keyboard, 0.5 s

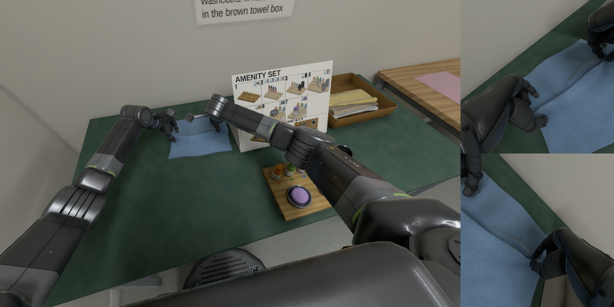R -55 564 565, 12 99 3, -23 0 97, 0, tips 15 36 124, 17 53 124, 6 45 63, -10 43 56, -22 42 51. L -239 567 527, 23 97 -4, 1 -5 -100, 27, tips 15 -18 124, 15 -76 126, 6 -43 74, -10 -41 64, -21 -39 59. Base. Head -12 52. Camera 595, 0 80 60, 100 0 0

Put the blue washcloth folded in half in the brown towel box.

L> d1 f4 w1 ring 0 0 1
